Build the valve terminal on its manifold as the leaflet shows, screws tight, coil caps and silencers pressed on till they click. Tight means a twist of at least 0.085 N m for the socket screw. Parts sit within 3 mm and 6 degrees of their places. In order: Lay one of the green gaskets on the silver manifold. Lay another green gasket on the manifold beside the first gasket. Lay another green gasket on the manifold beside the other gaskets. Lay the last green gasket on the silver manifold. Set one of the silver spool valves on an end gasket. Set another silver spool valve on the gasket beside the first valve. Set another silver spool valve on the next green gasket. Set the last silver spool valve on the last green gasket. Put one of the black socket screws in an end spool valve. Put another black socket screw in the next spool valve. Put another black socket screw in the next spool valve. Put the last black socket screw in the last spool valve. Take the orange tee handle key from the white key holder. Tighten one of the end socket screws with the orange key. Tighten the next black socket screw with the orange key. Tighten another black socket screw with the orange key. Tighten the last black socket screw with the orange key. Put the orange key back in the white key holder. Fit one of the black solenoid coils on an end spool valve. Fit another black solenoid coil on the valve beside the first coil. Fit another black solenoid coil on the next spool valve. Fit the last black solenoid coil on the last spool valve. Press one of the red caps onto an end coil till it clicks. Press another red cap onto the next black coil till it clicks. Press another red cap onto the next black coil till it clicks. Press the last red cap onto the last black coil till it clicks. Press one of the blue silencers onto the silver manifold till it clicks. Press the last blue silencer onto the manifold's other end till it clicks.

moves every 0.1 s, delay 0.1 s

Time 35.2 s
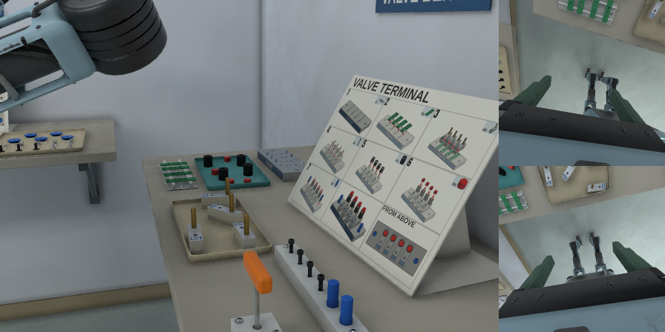C517 R439526462500600500528500404110e463507398 L409528533500600500528500404110e346485575

hold
R500497500 L500497500
R499490500e498490499 L499490500e498491499
R499481500500500499500e497481499 L499481499500500499500e497481498
R499474500e495475499 L499475499e496475497
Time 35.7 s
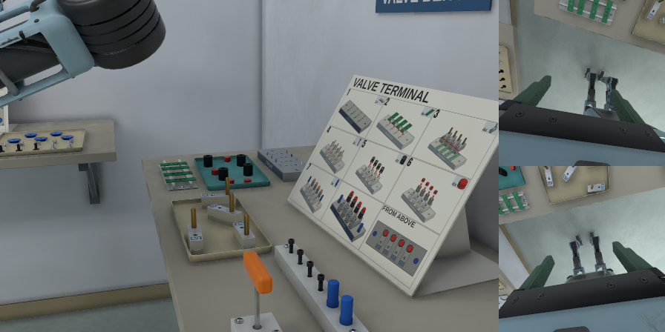C517 R439523462500600500528500404110e463505398 L409525533500600500528500404110e345484575

R499473499e495475499 L499473500e497474496
R500474500e495476499 L500474500e497474496
R500477500e495478498 L500477500e497475497
R500480500e496479498 L500480500e497476497
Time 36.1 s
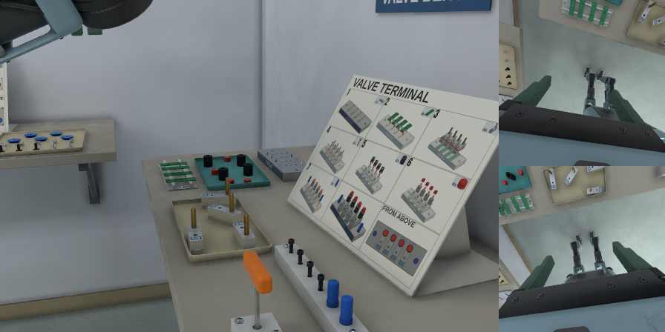C517 R439511462501600500528500404110e461494397 L409514533501600500528500404110e344473573

R500481500e496481498 L500482500e498476497
R501486500e497484497 L501486500e499476498
R502494501500500501500e498490496 L502493501500500501500e501482499
R502501501 L502500501
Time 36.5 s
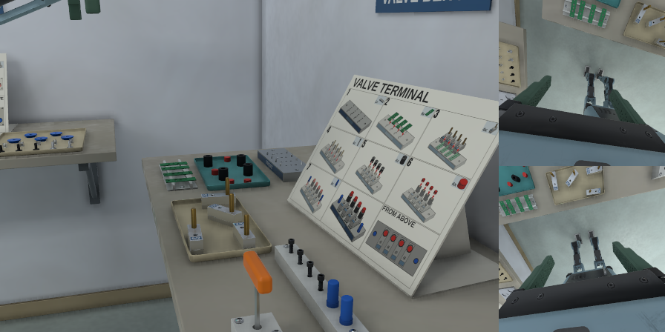C517 R439504462501600500528500404110e459486397 L409506533501600500528500404110e343462572

hold
hold
hold
hold
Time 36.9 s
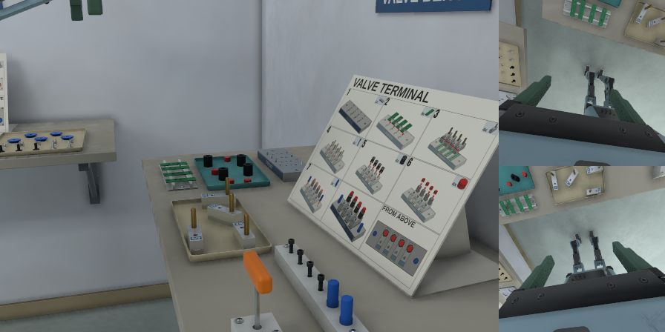C517 R440505462500600500528500404110e459485396 L410507533500600500528500404110e343460572

B501501501
B504505502
B507510505
B510514508
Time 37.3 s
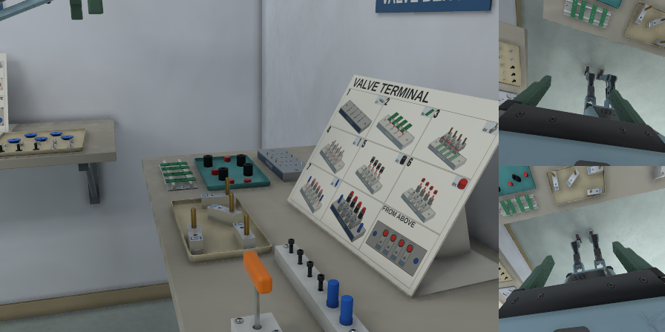C517 R440505463500600500529500404110e459485397 L410507535500600500529500404110e343460573

B514519510
B517523512
B520527514
B522530516
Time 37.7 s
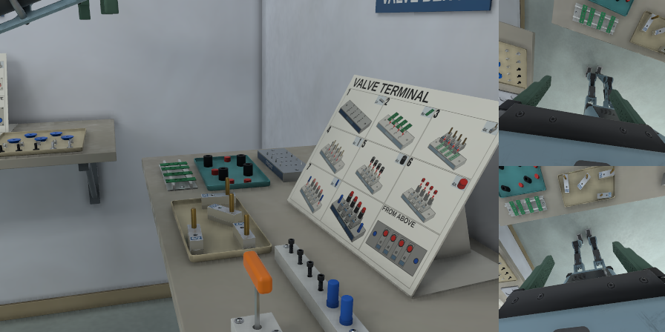C517 R443505476500600500532500405110e464485409 L410507547500600500532500405110e343460582

B524533517
B525535518
B527537519
B528538520
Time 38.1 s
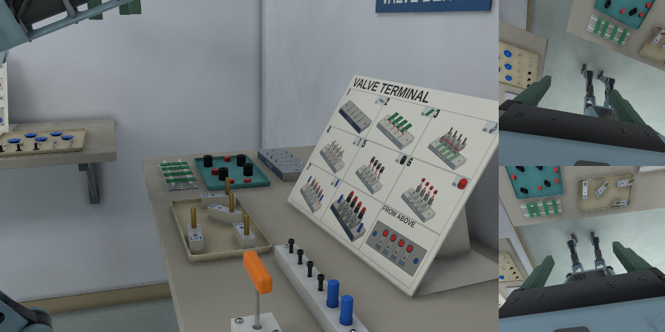C517 R447505498500600500537500407110e471485431 L410507567500600500537500407110e341460598

B528538520
B527538520
B526537519
B526536519
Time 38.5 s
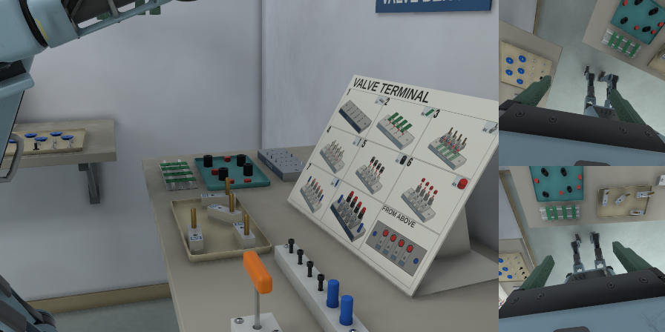C517 R450505523500600500542500409110e478485458 L410507590500600500542500409110e339460616

B525534518
B523531516
B520527514
B517524513
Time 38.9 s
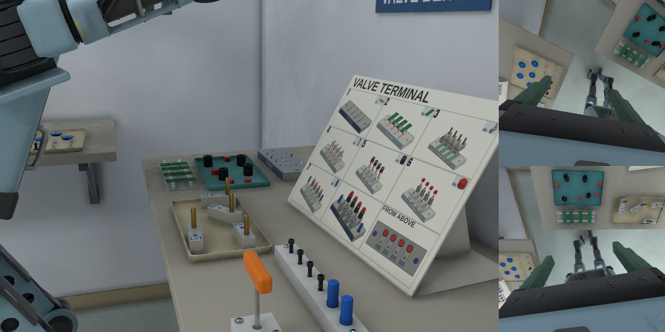C517 R451505545500600500547500412110e483485482 L408507610500600500547500412110e335460632

B514520511
B512516508
B509511506
B505506503
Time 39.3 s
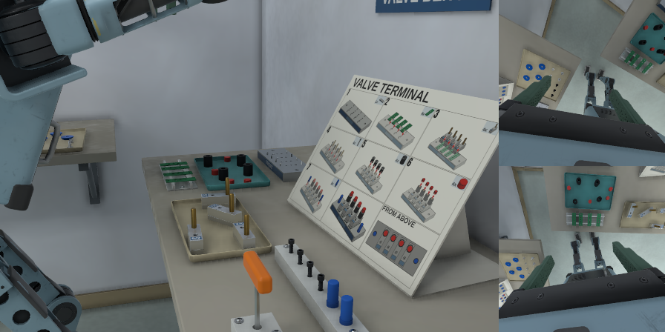C517 R451505558500600500549500413110e485485497 L406507621500600500550500413110e333460642

hold
hold
hold
hold
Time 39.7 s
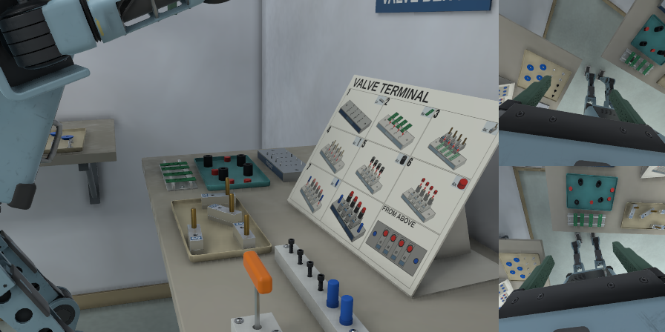C517 R451505558500600500550500413110e486485499 L406507621500600500550500413110e333460644

hold
R500515498500501500493e503498490
R501531495500503500482e505497482
R503546492500504500500e506495474
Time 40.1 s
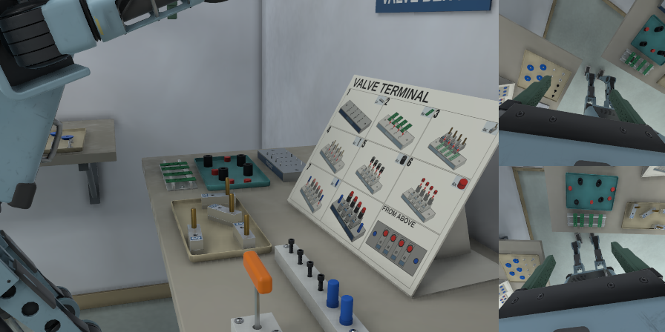C517 R451509558500600500549500413098e486485498 L406507622500600500550500413110e332460644

R505555491500505500489e507500475
R505557491500505500500e509512482
R504556492500505500489e510522488
R504559492500506501500e510530492
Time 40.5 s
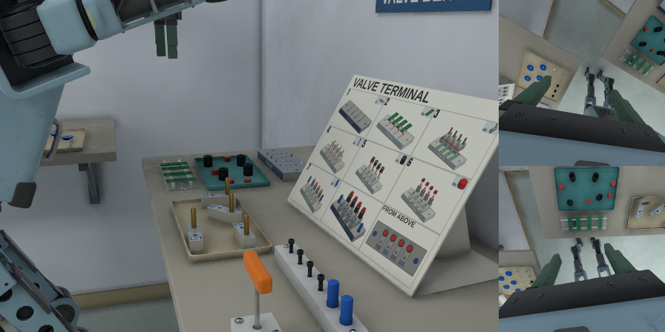C517 R453532555500600500542499409075e489486488 L406507621500600500550500413110e332460644

R504557492501506500489e509531492
R503557493501505500500e507529493
R503560493500505500491
R505558493500505500500
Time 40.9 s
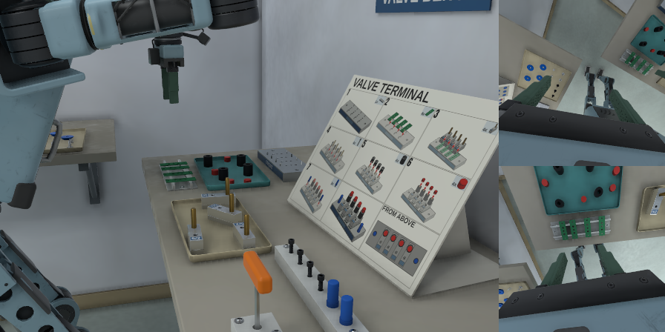C517 R455558551500600500535500406052e493499485 L406507621500600500550500413110e332460644

R507555492500504500492
R506551492500504500500
R504546493500504500495
R503537496500503500500
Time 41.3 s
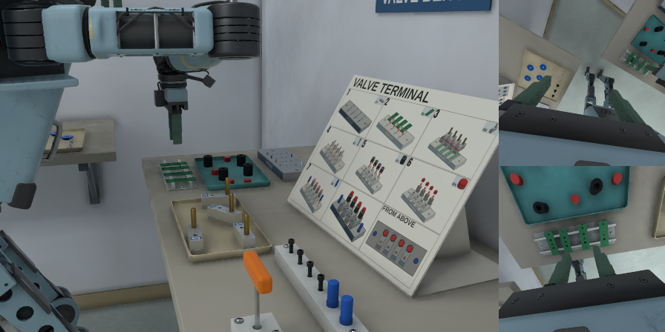C517 R457581548500600500528500404036e495513482 L406507621500600500550500413110e332460644

R502527498500502500500e500513499
R501515499e500505500
hold
hold
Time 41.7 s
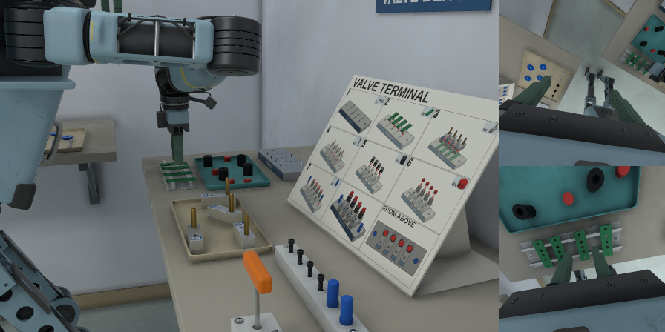C517 R458591547500600499526500403036e495519482 L406507621500600500550500413110e333460644

hold
hold
R499508500
R499516499501501500500
R499519498
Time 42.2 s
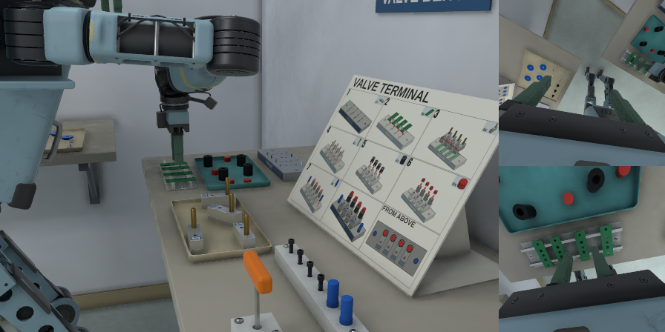C517 R458592547500600500526500403036e494520482 L406507621500600500550500413110e332460644

R499517498
R500511499
R500506499
R500502500
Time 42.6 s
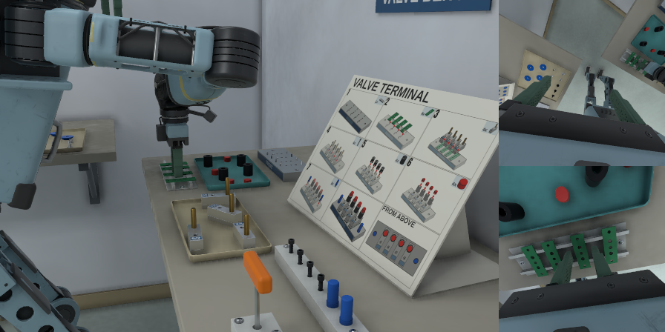C517 R457599546500600500525500403036e494524481 L406507621500600500550500413110e333460644

hold
R500500500500500500477
hold
hold
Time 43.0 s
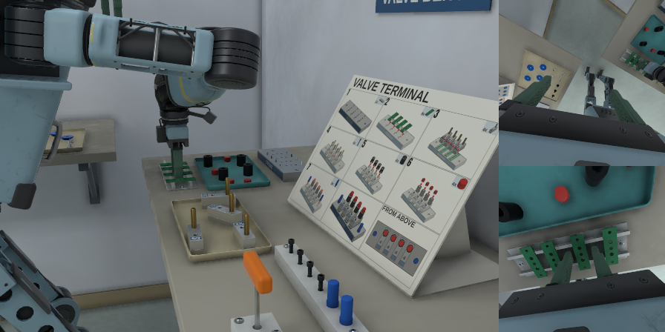C517 R457599546500600500525500403036e494524481 L406507621500600500550500413110e332460644

hold
hold
hold
R501483501
R507467501
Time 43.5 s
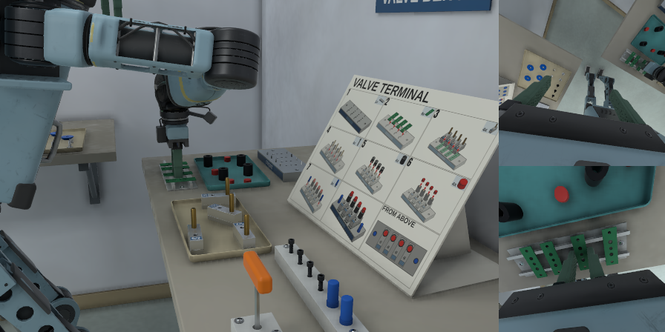C517 R457599546500600500525500403021e494524481 L406507621500600500550500413110e332460644

R527470504
R548484507
R560493508e501490489
R562497507
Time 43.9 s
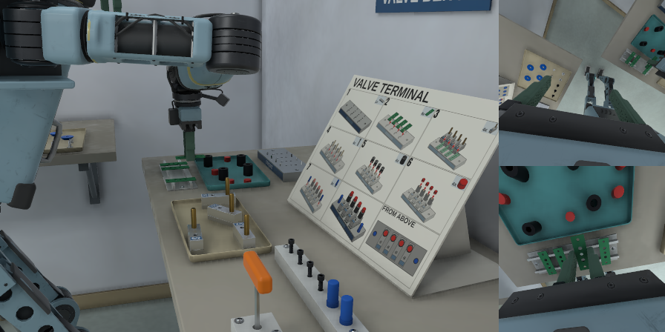C517 R468589548500600500525500403021e495518477 L406507621500600500550500413110e332460644

R563500507500500499500
R564501507
R565501508
R564501509
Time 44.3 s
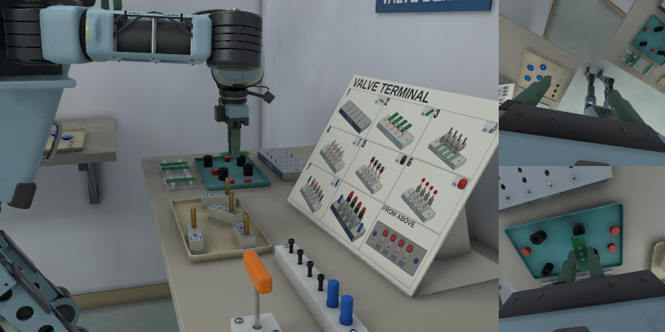C517 R496588551499600500525500403021e495517475 L406507621500600500550500413110e332460644

R559502509
R552504508
R538509506
R523512504
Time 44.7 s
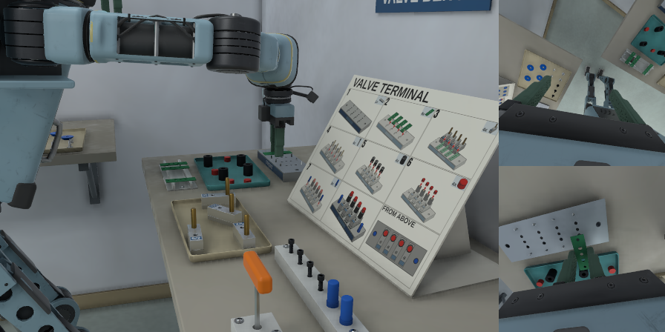C517 R521589554499600500525500403021e494519483 L406507621500600500550500413110e332460644

R510510503
hold
hold
hold
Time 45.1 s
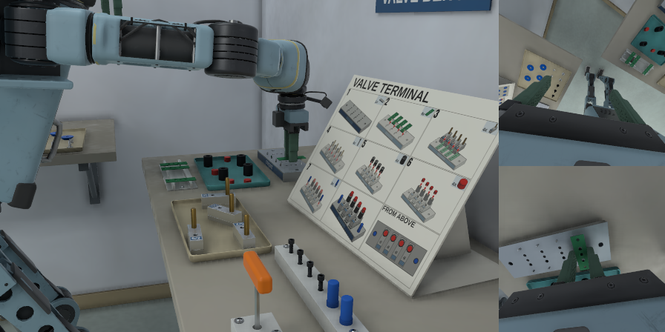C517 R527592555500600500525500403021e493521488 L406507621500600500550500413110e332460644

hold
R500502501
R501504503
R501506503
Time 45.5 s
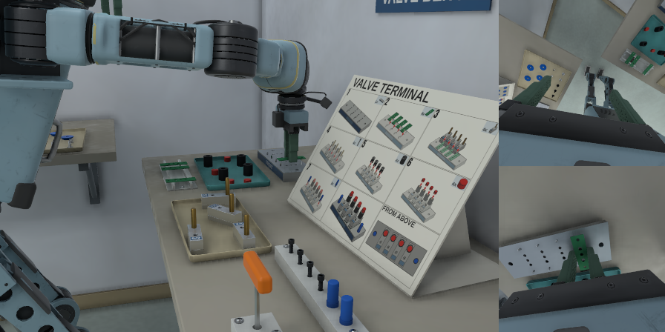C517 R527593555500600500525500403021e493521488 L406507621500600500550500413110e332460644

R500505502
R499505500
R500504499
R500503499
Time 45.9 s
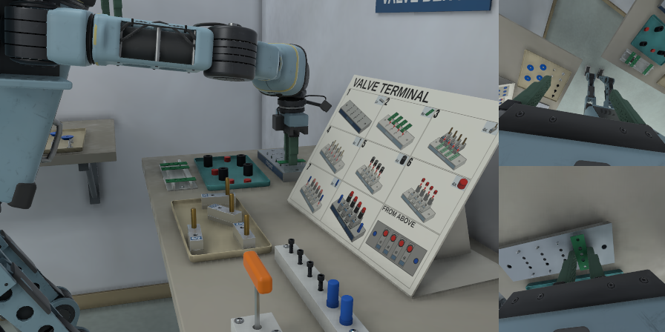C517 R527595556500600500525500403021e493523489 L406507621500600500550500413110e332460644

R500501500
hold
hold
R500500500500500500515
R500500500500500500511
